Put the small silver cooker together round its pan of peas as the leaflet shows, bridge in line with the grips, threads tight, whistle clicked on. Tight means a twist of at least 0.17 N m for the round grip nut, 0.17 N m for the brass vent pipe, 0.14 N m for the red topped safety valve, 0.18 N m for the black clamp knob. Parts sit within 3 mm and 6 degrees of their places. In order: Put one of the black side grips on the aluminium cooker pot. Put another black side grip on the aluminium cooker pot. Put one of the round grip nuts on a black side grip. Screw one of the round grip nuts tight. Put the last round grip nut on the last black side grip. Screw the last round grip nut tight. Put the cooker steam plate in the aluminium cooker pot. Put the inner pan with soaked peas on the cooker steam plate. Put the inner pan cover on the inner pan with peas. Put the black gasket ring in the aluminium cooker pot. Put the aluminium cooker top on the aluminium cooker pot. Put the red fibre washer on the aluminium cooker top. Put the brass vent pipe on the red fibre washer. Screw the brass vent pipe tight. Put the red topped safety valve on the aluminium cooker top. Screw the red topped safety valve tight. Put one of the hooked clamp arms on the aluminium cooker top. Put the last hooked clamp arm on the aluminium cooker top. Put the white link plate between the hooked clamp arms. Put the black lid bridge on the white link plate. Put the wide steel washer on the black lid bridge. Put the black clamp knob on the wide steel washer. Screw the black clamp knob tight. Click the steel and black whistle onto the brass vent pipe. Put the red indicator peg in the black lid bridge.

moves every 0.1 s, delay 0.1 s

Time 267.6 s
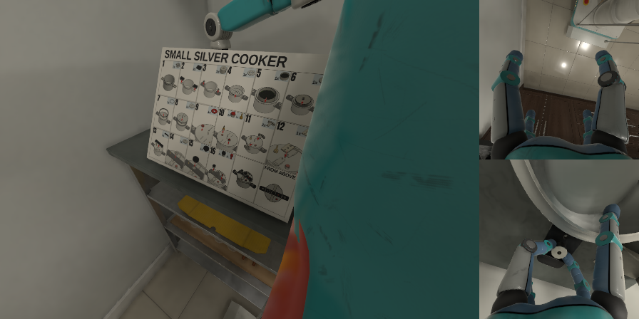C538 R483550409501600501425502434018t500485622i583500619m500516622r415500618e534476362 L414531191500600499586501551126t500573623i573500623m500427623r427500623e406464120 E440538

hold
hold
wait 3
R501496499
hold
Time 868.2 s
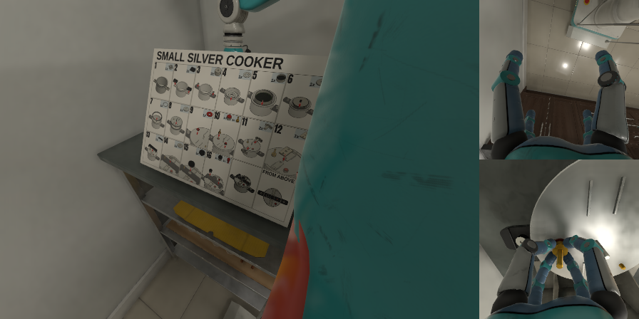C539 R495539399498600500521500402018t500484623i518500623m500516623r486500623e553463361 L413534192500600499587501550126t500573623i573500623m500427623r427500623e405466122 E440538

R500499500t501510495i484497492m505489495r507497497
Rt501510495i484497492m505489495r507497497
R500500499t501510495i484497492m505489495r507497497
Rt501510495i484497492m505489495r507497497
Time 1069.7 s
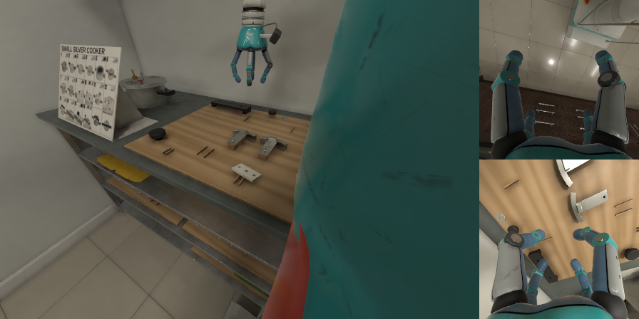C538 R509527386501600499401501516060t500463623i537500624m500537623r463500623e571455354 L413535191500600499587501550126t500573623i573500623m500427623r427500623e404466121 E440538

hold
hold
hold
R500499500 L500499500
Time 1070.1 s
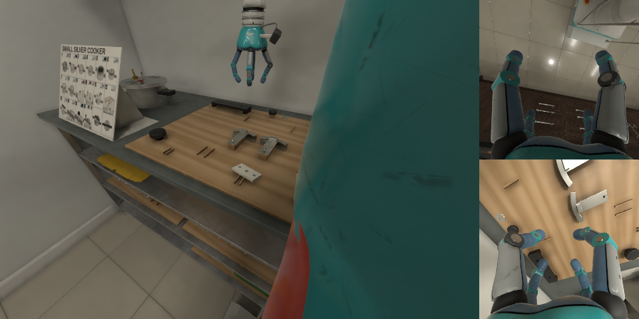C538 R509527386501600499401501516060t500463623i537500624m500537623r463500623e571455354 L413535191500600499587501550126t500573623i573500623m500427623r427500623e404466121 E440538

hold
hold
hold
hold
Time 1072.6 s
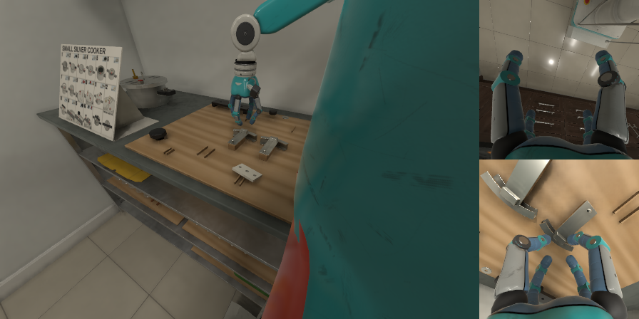C538 R504553369501600499414501552038t500474623i526500623m500525623r474500623e568466357 L413535191500600499587501550126t500573623i573500623m500427623r427500623e405466121 E440538

R501505499
R501505499
R501504500
R501504500
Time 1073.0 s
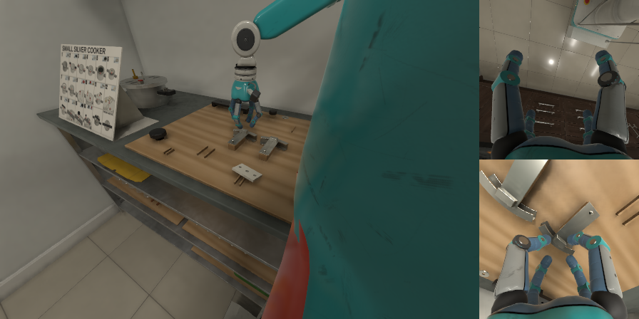C538 R504556369501600499414501552038t500474623i526500623m500525623r474500623e567468357 L413535191500600499587501550126t500573623i573500623m500427623r427500623e405466121 E440538

R501504500
R501504499
R501504499
R501505500
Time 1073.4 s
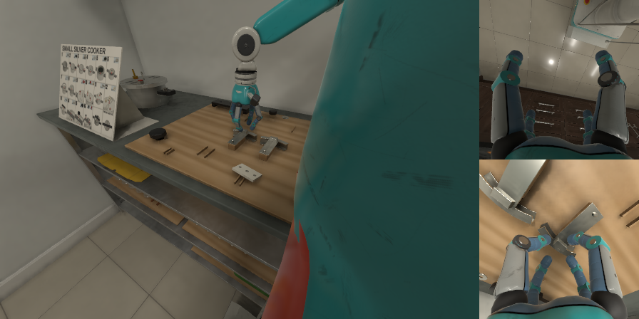C538 R505558369501600499414501552038t500474623i526500623m500525623r474500623e567469357 L413535191500600499587501550126t500573623i573500623m500427623r427500623e405466121 E440538

R501505500
R501503500500499501500
R501502499
R500501499500500500500
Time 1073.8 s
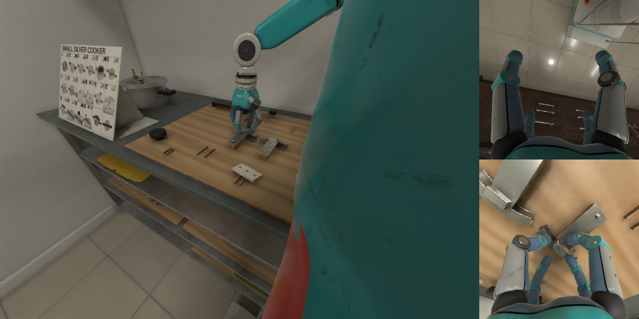C538 R505561369500600499414500551038t500474623i526500623m500525623r474500623e567471357 L413535191500600499587501550126t500573623i573500623m500427623r427500623e405466121 E440538

R500501499
hold
R501500499
hold
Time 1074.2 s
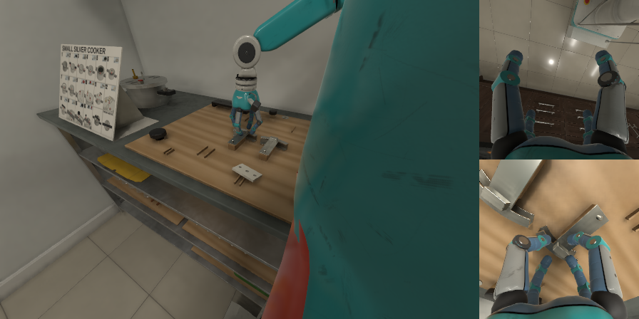C538 R505562369500600499414501551038t500474623i526500623m500525623r474500623e566471357 L413535191500600499587501550126t500573623i573500623m500427623r427500623e405466121 E440538

R500500500
hold
R501500500
R501500499
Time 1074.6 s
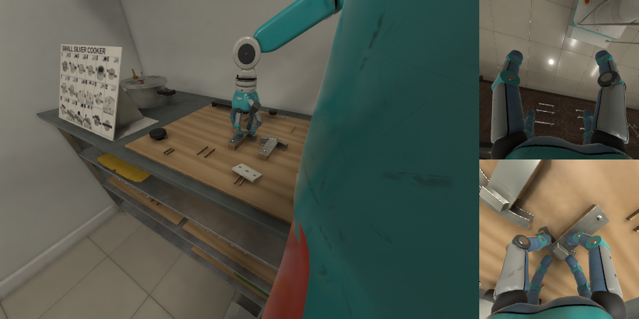C538 R505562369500600499414501551038t500474623i526500623m500525623r474500623e566472357 L413535191500600499587501550126t500573623i573500623m500427623r427500623e404466121 E440538

R501499500
Rm500501500
hold
hold
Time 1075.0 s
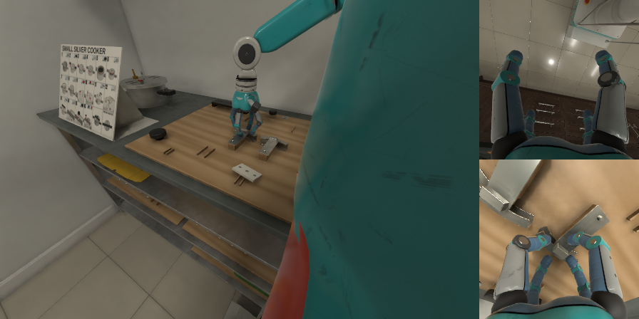C538 R505562369500600499414501551038t500474623i526500623m500525623r474500623e566472357 L413535191500600499587501550126t500573623i573500623m500427623r427500623e405466121 E440538

hold
hold
R501499499
hold
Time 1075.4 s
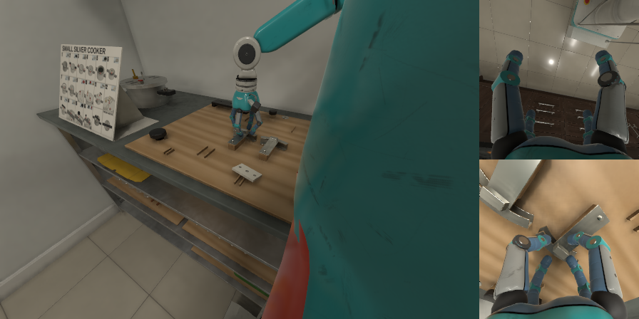C538 R505562369500600499414501551038t500474623i526500623m500526623r474500623e566472357 L413535191500600499587501550126t500573623i573500623m500427623r427500623e405466121 E440538

hold
hold
hold
R500498500i500500501m500500501
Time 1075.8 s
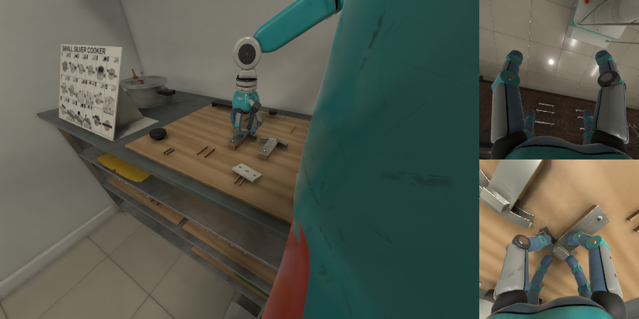C538 R505562369500600499414501551039t500474623i526500623m500526623r474500623e566472357 L413535191500600499587501550126t500573623i573500623m500427623r427500623e405466121 E440538

hold
R499497501
R498498501
R498498501
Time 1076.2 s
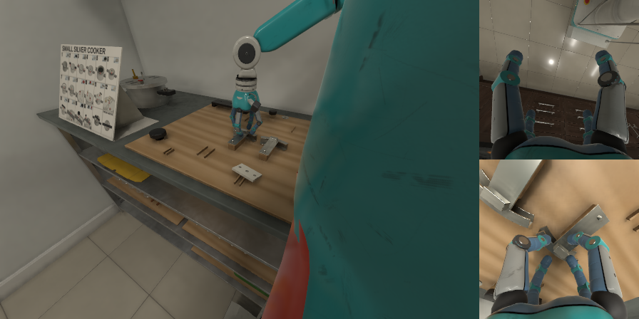C538 R505562369500600499414501551039t500474623i526500624m500526624r474500623e566472357 L413535191500600499587501550126t500573623i573500623m500427623r427500623e404466121 E440538

R499498500i500500499m500500499
hold
hold
hold
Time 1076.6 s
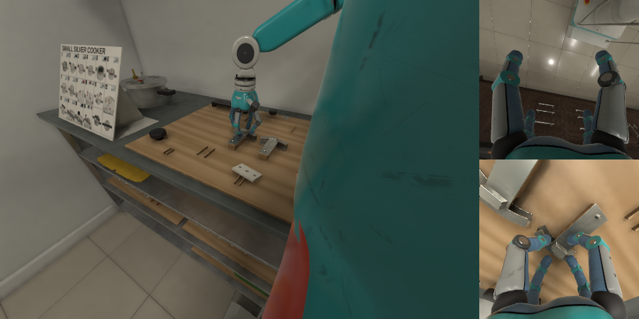C538 R504562369500600499414501551038t500474623i525500623m500526623r474500623e566472357 L413535191500600499587501550126t500573623i573500623m500427623r427500623e404466121 E440538

Rt500504500i496500500m500496500r504500500
hold
Rt500505500i496500500m500496500r505500500
Rt500505500i495500500m500495500r505500500
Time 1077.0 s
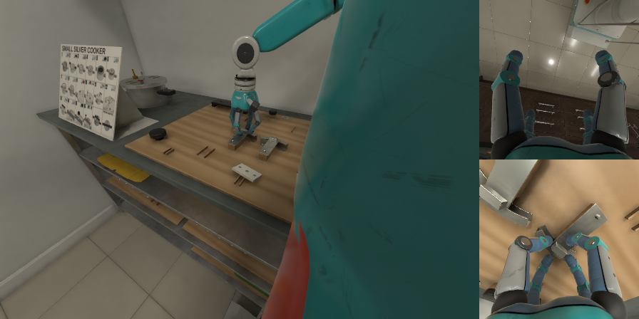C538 R504562369500600499414501551032t500478623i523500623m500523623r477500623e566472357 L413535191500600499587501550126t500573623i573500623m500427623r427500623e404466121 E440538

Rt500504500i495500500m500495500r505500500
Rt500505500m500495500r505500500
Rt500505500i495500500m500495500r505500500
Rt500505500i495500500m500495500r505500500
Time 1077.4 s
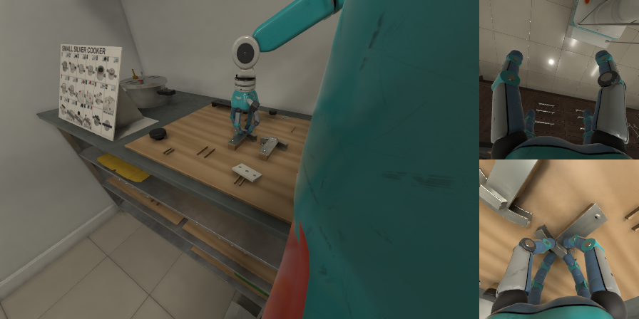C538 R504562369500600499414501551023t500483623i518500623m500519623r482500623e566472357 L413535191500600499587501550126t500573623i573500623m500427623r427500623e405466121 E440538

Rt500499500i495500500m500500499r505500500
Ri495500500m500500499r505500500
Ri495500500r505500500
Ri495500500r505500500
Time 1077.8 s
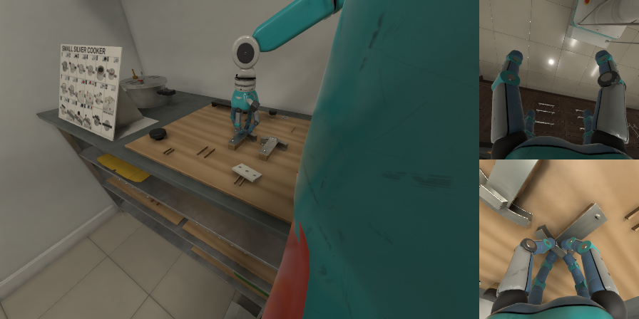C538 R504562369500600499414501551023t500482624i513500623m500519623r487500623e566472357 L413535191500600499587501550126t500573623i573500623m500427623r427500623e405466121 E440538

Ri495500500r501500500
Rt500504498i495500497m500496498r505500497
Rt500509496i488500493m500488495r513500493
Rt500510495i486500491m500485493r516500491
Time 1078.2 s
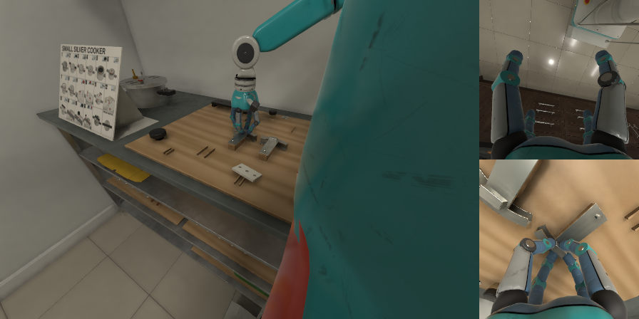C538 R504562369500600499414501551022t500483623i510500624m500518623r488500624e566472357 L413535191500600499587501550126t500573623i573500623m500427623r427500623e405466121 E440538

hold
Rm500487494
hold
hold
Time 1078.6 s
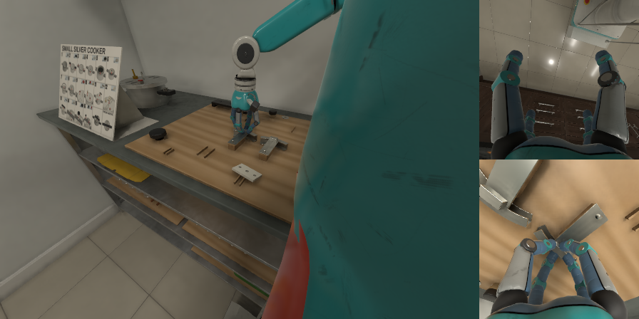C538 R504562369500600499414501551020t500484622i510500623m500517622r489500623e566472357 L413535191500600499587501550126t500573623i573500623m500427623r427500623e404466121 E440538

hold
hold
hold
R500497500
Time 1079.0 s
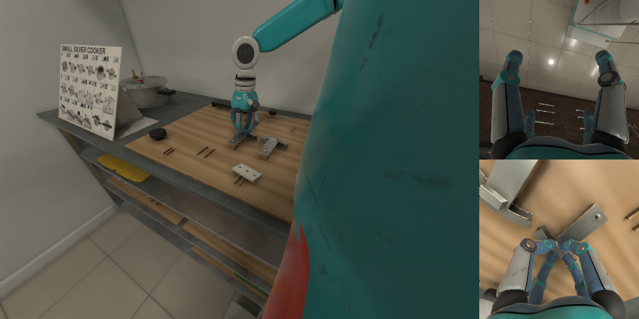C538 R504562369500600499414501551020t500484622i510500623m500517622r489500623e566472357 L413535191500600499587501550126t500573623i573500623m500427623r427500623e404466121 E440538

R500495500
R500493500
R501492499
R501493499
